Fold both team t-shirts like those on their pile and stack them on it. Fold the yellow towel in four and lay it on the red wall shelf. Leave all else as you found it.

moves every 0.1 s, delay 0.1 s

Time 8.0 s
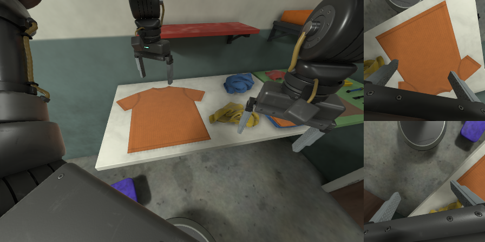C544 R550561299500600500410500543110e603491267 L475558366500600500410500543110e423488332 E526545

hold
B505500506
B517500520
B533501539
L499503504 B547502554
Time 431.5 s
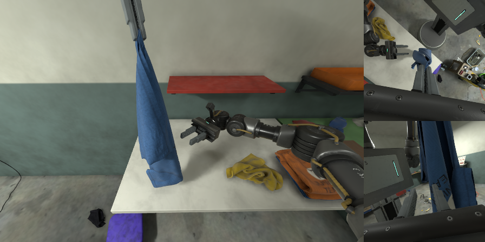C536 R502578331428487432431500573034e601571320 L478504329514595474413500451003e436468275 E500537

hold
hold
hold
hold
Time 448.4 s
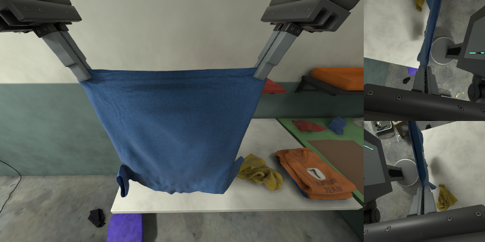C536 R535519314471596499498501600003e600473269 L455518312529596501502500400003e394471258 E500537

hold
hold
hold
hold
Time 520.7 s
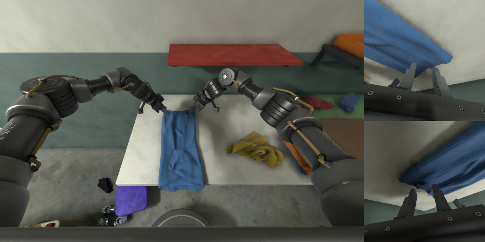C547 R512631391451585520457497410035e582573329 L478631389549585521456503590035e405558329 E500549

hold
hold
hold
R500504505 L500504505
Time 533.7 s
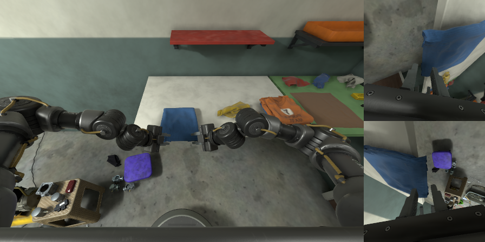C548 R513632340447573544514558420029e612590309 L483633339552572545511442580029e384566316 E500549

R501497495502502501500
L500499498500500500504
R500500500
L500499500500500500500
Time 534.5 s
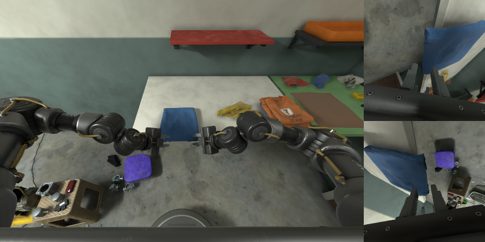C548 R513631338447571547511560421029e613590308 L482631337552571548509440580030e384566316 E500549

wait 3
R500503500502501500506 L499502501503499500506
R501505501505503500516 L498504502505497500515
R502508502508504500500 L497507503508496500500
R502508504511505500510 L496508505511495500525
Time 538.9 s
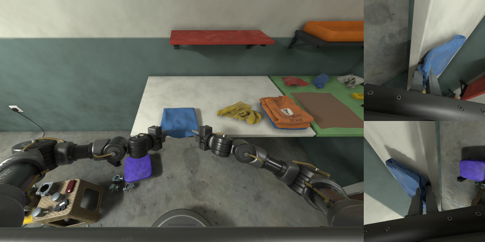C548 R515642358455554571501580440008e609618286 L479642358543554572499420560008e381597301 E500549

hold
R500493500497500500500 L500494500497500500500
R499486501494500500500 L500487500494500500500e499478514
R499477503492500500500 L500479501491500500500e502467522
R499473503490500500500 L501475502490500500500e506461527
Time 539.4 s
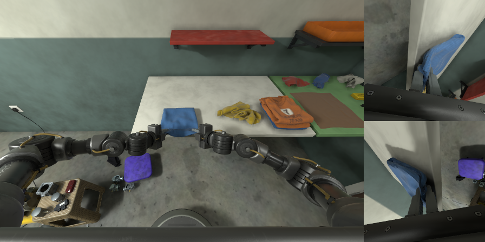C548 R514638358455557569501577436008e609616289 L479639358543557570499423564008e381594303 E500549

R500470505489500499500 L501472505489500500500
R502470506488500499500 L500471507488500500500
R502471508488500499500 L499471509488500501500
R502472510488500499500e490451537 L499471510488500501500
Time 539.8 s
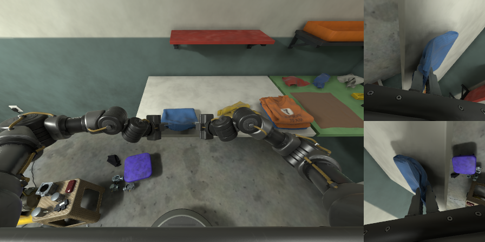C548 R514627360455566560501568427008e605603304 L479628360544566561499433574008e384579312 E500549

R501473513488500499500e493448533 L500471512489500501500
R500474514489500499500e495447528 L499472513489500500500
R500474513489500500500e496447523 L499471513489500500500
R500474512489500500500e498448519 L499471513489500500500
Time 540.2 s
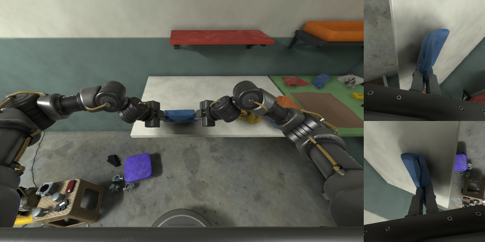C548 R515617365456574550501556417007e602584317 L479617364543574551499444583008e387564318 E500549

R501473514490500500500e498450515 L500472514490500500500
R501473516490500500500e493453513 L500475516490500500500
R501473517490500500500e491456511 L500476517491500500500
R500474517490500499500e490458509 L500476517491500500500
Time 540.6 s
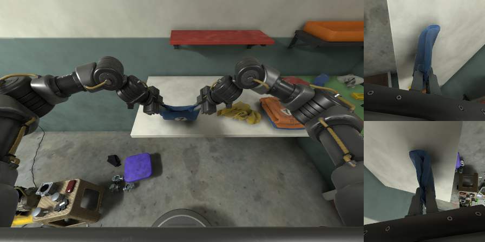C548 R515608370456580541501546411007e601565323 L479608369543580542499454589008e391554322 E500549

R499473515491500499500e487460508 L500474514491500500500
R498472511491500500500e487460506 L500473510490500500500e509486505
R498470506491500500500e488461504 L501470506491499500500e513475504
R499469502492500500500e490461501 L502469502492500500500e514467503
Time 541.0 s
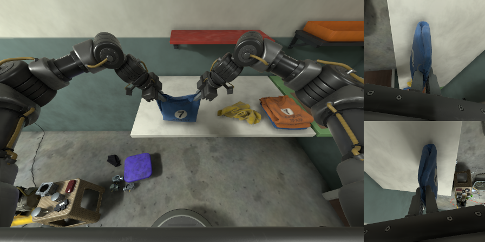C548 R514596376456585529501533406007e597549326 L479596375544585530499467594008e396546324 E500549

R500468499493500500500e492460499 L502467501493500501500e511458499
R501469498494500500500e494459496 L500468499493500500500e510460497
R501468498494500500500e493458494 L499467499494500500500e509464496
R500467498494500500500e491459493 L499468498494500500500e509468495
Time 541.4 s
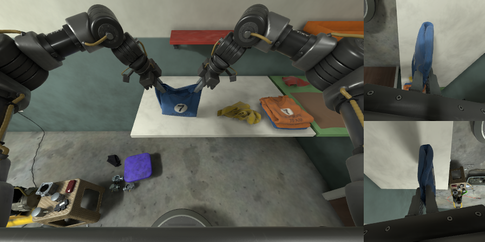C548 R514586376456587522501525403007e593534326 L479586376543587523499475597008e400532324 E500549

R500467497494500500500e490463493 L499469498495500500500e510469495
R499469498495500500500e489466492 L499469500495500500500e511471495
R500475498496500500500e490474494 L500474499496500500500e510477496
R501482499497500500500 L501482498497500500500e508483496
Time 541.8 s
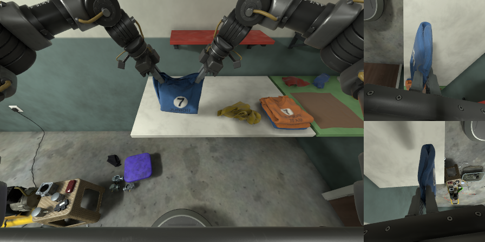C548 R514573375456589515501518402007e590519323 L479573375544588517499482598008e404520322 E500549

R501490499 L500490498
L500496500499500500500
hold
hold
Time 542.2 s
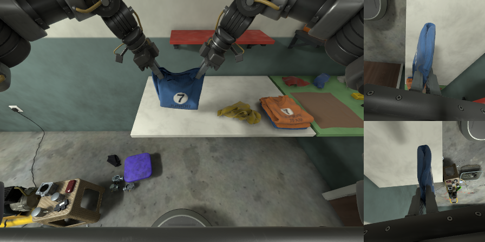C548 R515568375456589513501515401007e588515322 L479568375544589514499485599008e406515321 E500549

hold
L500500499
hold
hold
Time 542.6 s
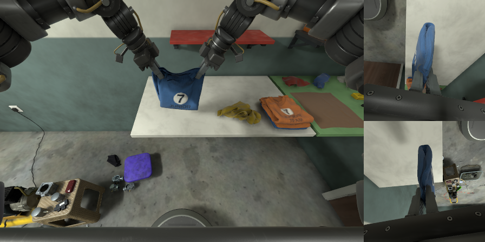C548 R515568375456589513501515401007e588515322 L479568375543589514499485599008e406515321 E500549

hold
hold
hold
hold
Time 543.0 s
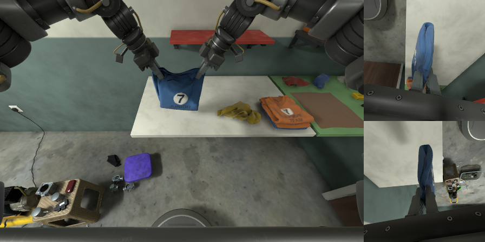C548 R515568375456589513501515401007e588515322 L479568375543589514499485599008e406515321 E500549

hold
hold
hold
hold
B500500499
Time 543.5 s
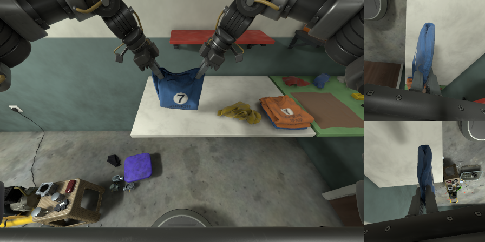C548 R515568375456589513501515401007e588515322 L479568375543589514499485599008e406515321 E500549

B500500495
B501500489
B503500480
B504500472
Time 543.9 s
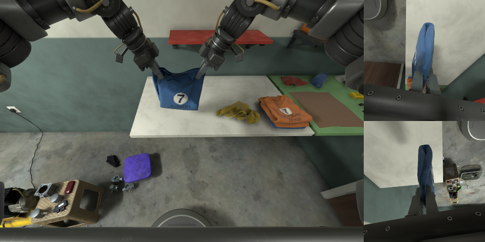C548 R515568375456589513501515401007e589515322 L479568375544589514499485599008e406515321 E500549

R502500501 L503500501 B505500465
R502500500 B505500458
R502500499 B506500451
L501500499 B507500445
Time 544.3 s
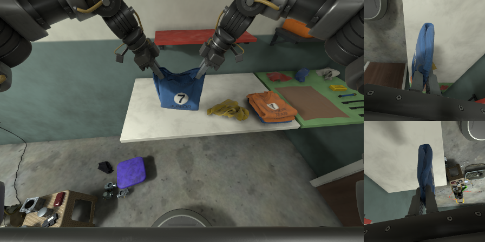C548 R515568375456589513501515401007e588515322 L479568375544589514499485599008e407515321 E500549

B509500439
R501500500 B509499433
L501500500 B510499428
B510499424
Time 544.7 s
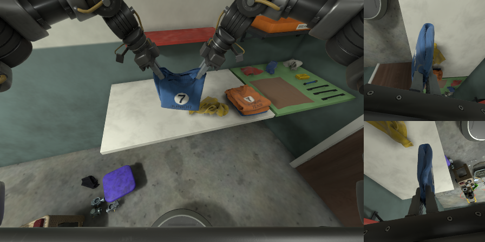C548 R515568375456589513501515401007e589515322 L479568375544589514499485599008e407515321 E500549

B511499421
R501499499 L501499499 B511499417
B511499414
B511499413
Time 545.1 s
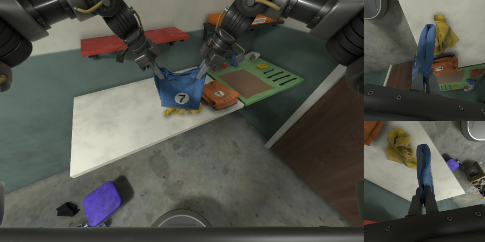C548 R515568375456589513501515401007e592515320 L480568375544589514499485599008e410515324 E500549

B512499411
B512499410
B512499411
B512499412
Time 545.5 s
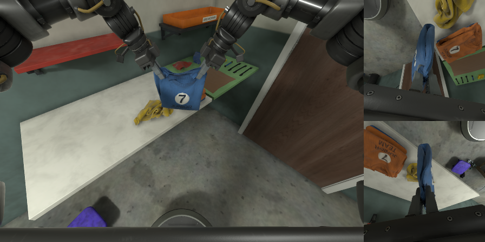C548 R515568375456589513501515401007e589515322 L480568375543589514499485599008e407515321 E500549

R500499499 B512499412
B511499416
B511499417
B510499421
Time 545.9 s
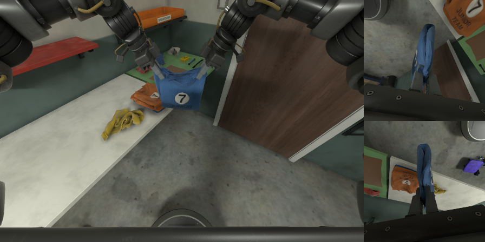C548 R515568375456589513501515401007e589515322 L480568375543589514499485599008e407515321 E500549

B510499424
B509499430
B509499435
R499500500 B508499441
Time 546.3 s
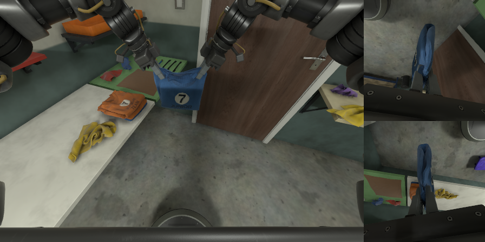C548 R515568375456589513501515401007e589515322 L480568375543589514499485599008e407515321 E500549

B507499447
L498499499 B506499454
R499499499 B505499461
B504500468
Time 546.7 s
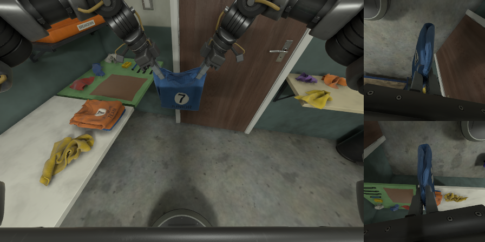C548 R515568375456589513501515401007e588515322 L480568375543589514499485599008e406515321 E500549

R498499499 B503500474
L499500500 B503500482
B502500489
R498500500 L498500500 B502500496
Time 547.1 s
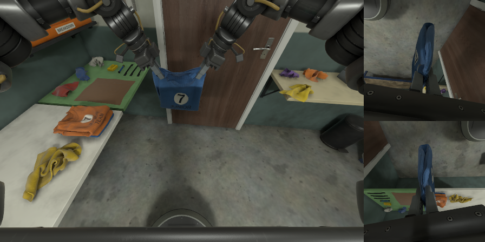C548 R515568375456589513501515401007e588515322 L479568375543589514499485599007e406515321 E500549

L498500499 B508500500
B518500501
R500500502 B530500502
B540500503
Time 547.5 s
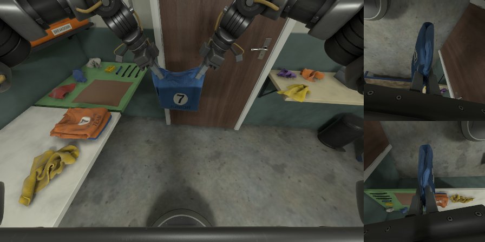C547 R514568375456589513501515401007e588515324 L479568375544589515499485599007e406515323 E500549

B549500503
B556500503
B562500502
B566500502
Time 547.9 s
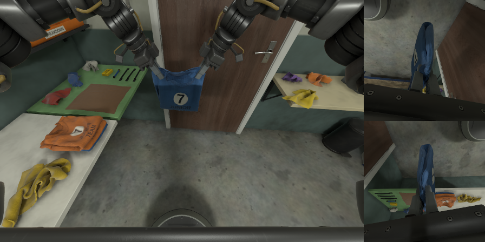C548 R514568375456589513501515401007e588515325 L479568375543589514499485599007e406515324 E500549

B568500502
B569500502
B569500502
B565500501
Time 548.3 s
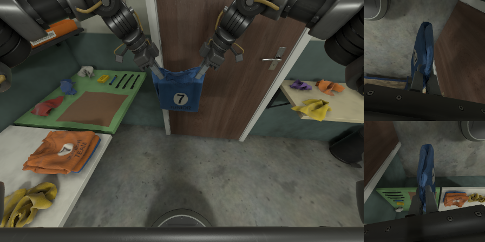C548 R514568375456589513501515401007e588515322 L479568375543589514499485599007e406515321 E500549

B561500501
R500499499500500500500 B553500501
B546500501
B536500501
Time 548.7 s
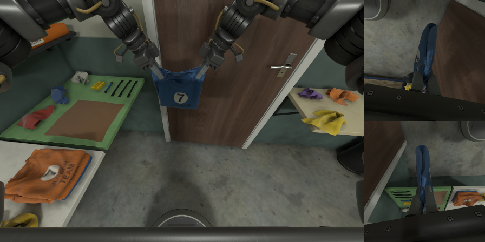C548 R514568375456589513501515401007e588515321 L479569375543589514499485599007e406515320 E500549

B527500500
B516500500
B506500501
B501500505
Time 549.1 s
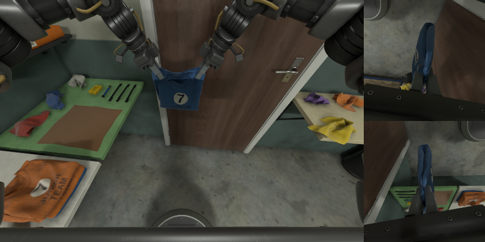C548 R514568375456589512502515401007e588515321 L479569375543589514499485599007e406515320 E500549

B501500511
R500499499 B503500520
R499501502 B504500529
L498501502 B505500538
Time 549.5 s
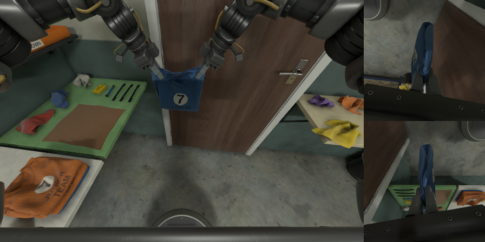C547 R514568375456589513502515401007e588515323 L479568375543589514499485599007e406515322 E500549

R498500500 B507500545
R498499499 L498499498 B508500553
B508501559
L499500500 B509501566
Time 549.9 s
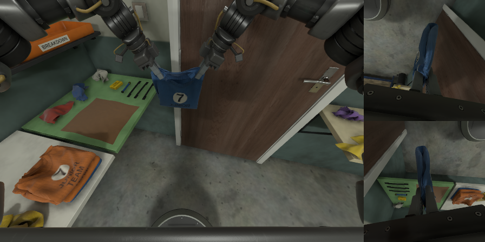C548 R514568375456589513501515401007e588515322 L479568375543589514499485599007e406515321 E500549

R499500500 B510501571
L498500500 B511501575
L499500500500499500500 B512501579
R499499499 L499499499 B512501582
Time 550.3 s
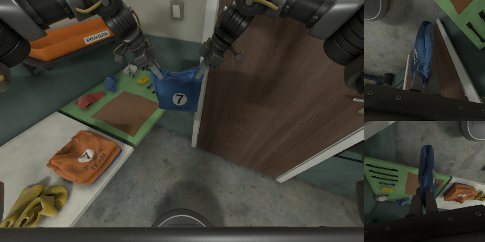C548 R514568375456589513501515401007e587515322 L479568375543589514499485599007e406515321 E500549

B512501585
R499499499500499500500 B513501589
B513501588
L499500500 B513501590
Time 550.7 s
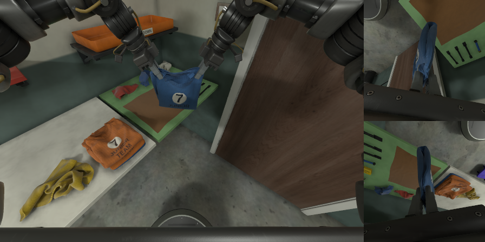C548 R514568375456589513501515401007e587515322 L478568375543589514498485599007e406515321 E500549

B513501588
B513501587
B513501586
B512501583
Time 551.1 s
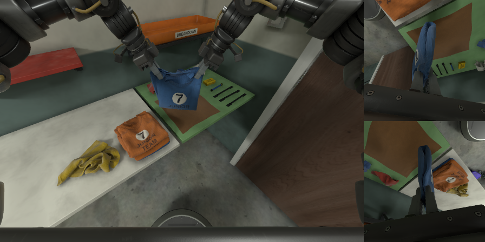C548 R514568375456589512502515401007e587515322 L478568375543589514498485599007e406515321 E500549

L500499499 B511501578
B511501576
R501499499 B510501571
B509501563
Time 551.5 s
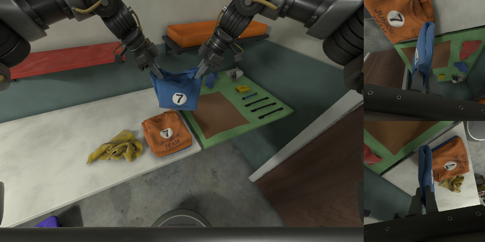C548 R514568375456589512502515401007e587515322 L478568375543589514498485599007e406515321 E500549

B508501557
B508501551
R502500499 L502500499500500500500 B507501544
B506501537
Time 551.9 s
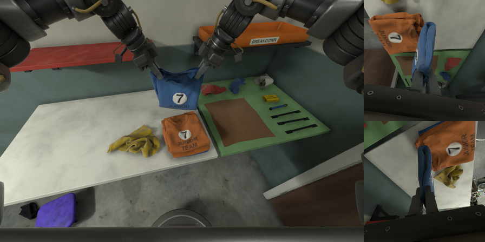C548 R514568375456589512502515401007e587515322 L478568375543589514498485599007e406515321 E500549

B504500529
R501499499 L501499500 B503500521
B501500512
R502499499 L502499500
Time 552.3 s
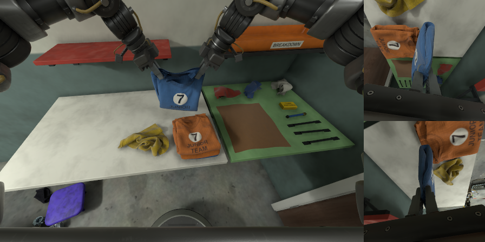C548 R514568375456589512502515401007e588515322 L479569375544589514499485599007e406515321 E500549

hold
R502500499500500500500
L500500500500500500500
R499500500
